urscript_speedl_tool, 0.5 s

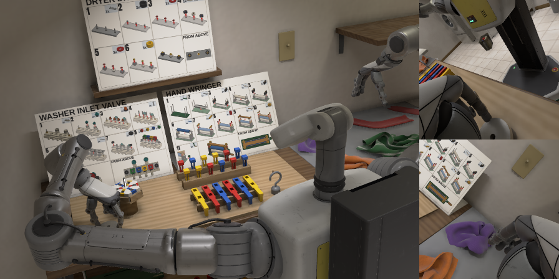R 484 575 1475, 0 100 0, -46 0 89, 104, tips 9 -10 133, 25 112 135, 7 113 135, -11 113 131. L -358 789 1151, 0 100 0, -99 0 12, 33, tips 13 -16 134, 17 -81 135, 7 -49 68, -11 -46 60. Base. Camera 826, -3 42 91, 100 8 0

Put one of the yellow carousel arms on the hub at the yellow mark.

speedl(in_tool([0.001, 0.000, -0.001, 0.00, 0.00, 0.00]), a=5) # right
rq_move(0) # right
set_thumb([0.000, 0.000, 0.000]) # right
set_index([0.000, 0.000, 0.000]) # right
set_middle([0.000, 0.000, 0.000]) # right
set_ring([0.000, 0.000, 0.000]) # right
speedl(in_tool([0.073, 0.072, 0.005, 0.00, 0.00, 0.00]), a=5) # left
rq_move(212) # left
set_thumb([0.000, 0.000, 0.000]) # left
set_index([0.000, 0.000, 0.000]) # left
set_middle([0.000, 0.000, 0.000]) # left
set_ring([0.000, 0.000, 0.000]) # left
set_base([0.000, 0.000, 0.000])
